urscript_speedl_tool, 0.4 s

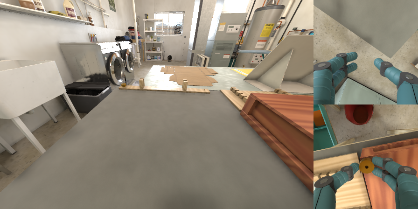R 666 132 275, -1 100 0, -25 0 -97, 24, tips 0 -21 146, 12 20 146, -12 20 146. L -313 138 108, 0 100 0, 43 0 -90, 31, tips 0 25 146, 12 -23 146, -12 -24 147. Base. Head -30 32. Camera 249, 0 53 85, 100 0 0

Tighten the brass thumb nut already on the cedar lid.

speedl(in_tool([0.000, 0.000, 0.000, 0.00, 0.00, 0.00]), a=5) # right
rq_move(192) # right
set_thumb([0.000, -0.009, 0.000]) # right
set_index([0.000, 0.005, 0.000]) # right
set_middle([0.000, 0.005, 0.000]) # right
speedl(in_tool([0.000, 0.000, 0.000, 0.00, 0.00, 0.00]), a=5) # left
rq_move(193) # left
set_thumb([0.000, 0.000, 0.000]) # left
set_index([0.000, 0.000, 0.000]) # left
set_middle([0.000, 0.000, 0.000]) # left
set_base([0.000, 0.000, 0.000])
set_head([0.00, 0.00])
